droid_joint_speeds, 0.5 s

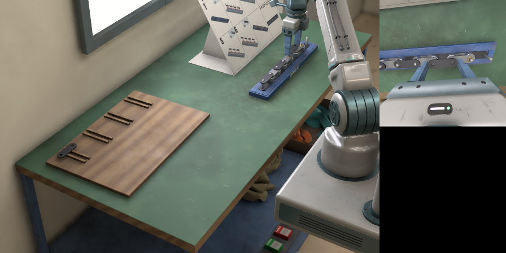R joints 49 50 -7 71 7 60 -57, 446 -506 73, 0 0 -100, 0 -100 0, 74. Torso joints 494. Base. Camera -254 1257 1058, 44 -69 -58, -85 -53 -2

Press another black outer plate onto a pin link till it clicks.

[0.00, 0.02, 0.00, 0.01, 0.00, -0.03, 0.00, 0.42, 0.000, 0.000, 0.000, 0.000]
